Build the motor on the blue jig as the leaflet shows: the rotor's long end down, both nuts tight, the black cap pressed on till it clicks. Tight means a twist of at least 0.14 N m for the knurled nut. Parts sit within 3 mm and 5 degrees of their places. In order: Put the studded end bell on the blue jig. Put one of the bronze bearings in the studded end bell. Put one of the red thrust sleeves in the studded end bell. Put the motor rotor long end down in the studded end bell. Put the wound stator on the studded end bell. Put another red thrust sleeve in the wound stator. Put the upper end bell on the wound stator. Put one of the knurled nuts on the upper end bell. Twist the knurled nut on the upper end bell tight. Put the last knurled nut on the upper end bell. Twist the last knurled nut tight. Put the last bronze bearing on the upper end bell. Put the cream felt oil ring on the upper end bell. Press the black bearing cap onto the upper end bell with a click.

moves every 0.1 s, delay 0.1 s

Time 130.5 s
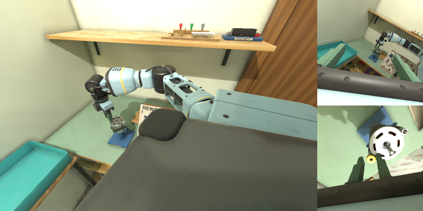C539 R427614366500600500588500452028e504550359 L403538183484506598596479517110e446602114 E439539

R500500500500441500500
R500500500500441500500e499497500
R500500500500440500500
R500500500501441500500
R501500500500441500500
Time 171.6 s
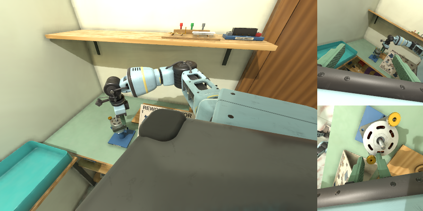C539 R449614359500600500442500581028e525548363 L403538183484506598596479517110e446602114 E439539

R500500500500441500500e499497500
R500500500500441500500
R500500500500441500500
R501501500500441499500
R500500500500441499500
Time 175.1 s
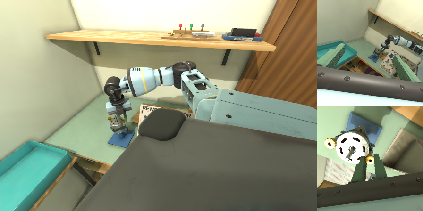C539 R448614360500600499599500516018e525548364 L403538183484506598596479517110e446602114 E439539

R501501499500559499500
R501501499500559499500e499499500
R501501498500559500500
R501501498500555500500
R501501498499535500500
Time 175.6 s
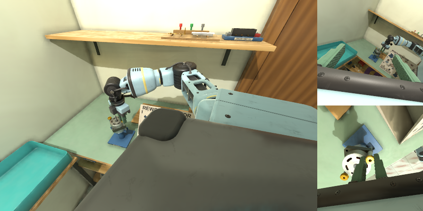C539 R449614360499600501560501420018e525549363 L403538183484506598596479517110e446602114 E439539

R501501498499513499500
hold
hold
R500500500500500500500
hold
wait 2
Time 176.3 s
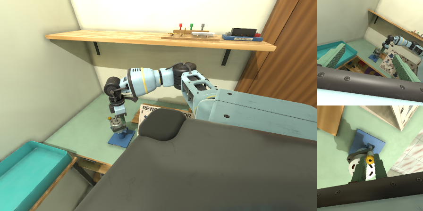C539 R449614360500600500541500409018e525549363 L403538183484506598596479517110e446602114 E439539

R501500499500478500515
R501500498500456500510
R500500499500446500500
R500500500500444500500
R500500500500441500500e499497500
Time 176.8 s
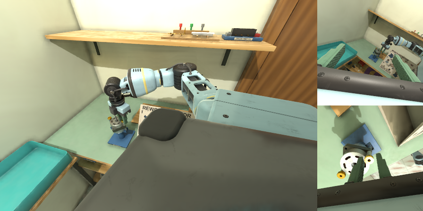C539 R449614360500600500591500459028e525550363 L403538183484506598596479517110e446602114 E439539

R500500500500441500500
R499500500500440500500
R499501500500441500500
R499500500500441500500
R500500500500441500500e499497500
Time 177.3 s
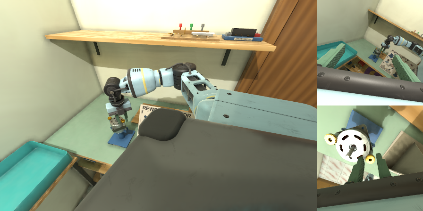C539 R448615359500600500578500563028e525549363 L403538183484506598596479517110e446602114 E439539

R500500500500441500500
R500499500500440500500
R500500500500441500500
R500500500500441500500
R500500500500441500500e500497500
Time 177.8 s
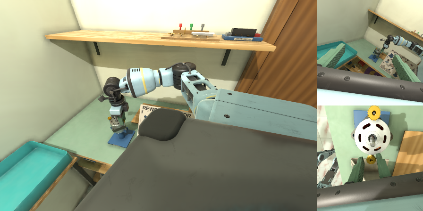C539 R448614359501600500479500598028e525549363 L403538183484506598596479517110e446602114 E439539

R500500500500441500500
R500500500500440500500
R500501500499441500500
R500500500499441500500
R500500500500441500500e500497500
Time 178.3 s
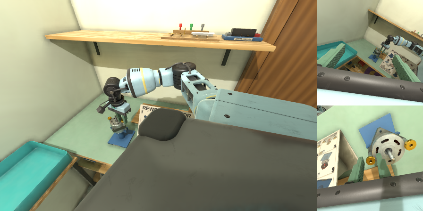C539 R448615359500600500403500525028e525549363 L403538183484506598596479517110e446603114 E439539

R500500500500441500500
R500499500500440500500
R500500500500441500500
R500500500500441500500
R500500500500441500500e499497500
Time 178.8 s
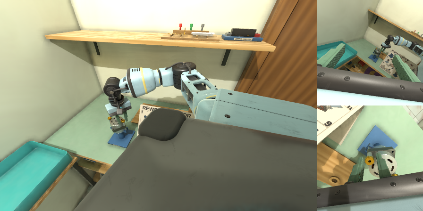C539 R448614359500600500433500425028e525549363 L403538183484506598596479517110e446603114 E439539

R500500500500441500500
R499500500500458500500
R500501500500482500500
R500500500500496500500
hold
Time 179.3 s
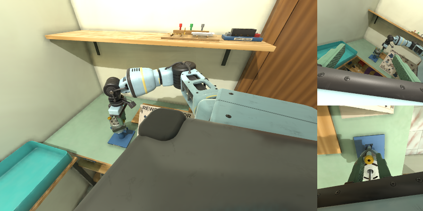C539 R448615359500600500488500401028e524548363 L403538183484506598596479517110e446603114 E439539

R500500500500501500481
R500500500500518500500
R500500500500541500500
R499500499500555500500
R499500498500560500500e498498500
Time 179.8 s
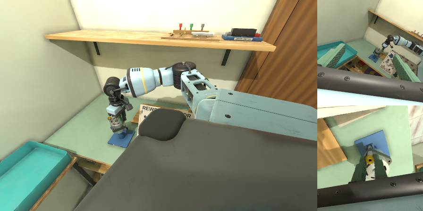C539 R448615360500600500442500419018e524549363 L403538183484506598596479517110e446603114 E439539

R498501498500560500500
R498501499500560500500
R498501499500560500500
R498501499500560500500
R498501500500560501500e500499500
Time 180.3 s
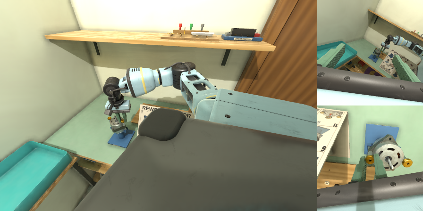C539 R448614360501600500401501516018e524549363 L403538183484506598596479517110e445603114 E439539

R498501500500559501500
R498501500500560500500
R498501500500560500500
R498501501500560501500e500499500
R498501501501560501500
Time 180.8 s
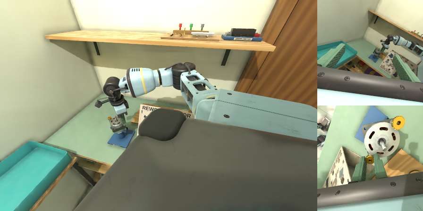C539 R448615360501600499469501595018e524549364 L403538183484506598596479517110e445603114 E439539

R499501501501560500500
R499500501501560500500
R499500501501560500500
R500500501501560500500e501498500
R500501501501561500500
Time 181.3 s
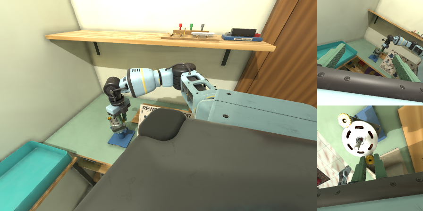C539 R448615360501600499571500571018e524549364 L403538183484506598596479517110e446603114 E439539

R500501501501560500500
R501501501500560500500
R501500500500560500500e501499501
R501500500500559500500
R501500499500559500500
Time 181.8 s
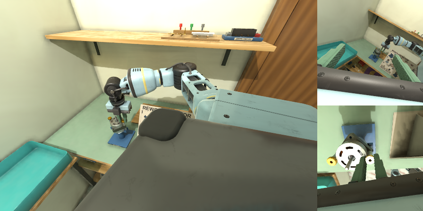C539 R449614360500600499595500468018e526549363 L403538183484506598596478517110e446602114 E439539

R501500499500559499500
R501500499500559499500e499499499
R500500498500542499500
R500500499500518500500
R500500499
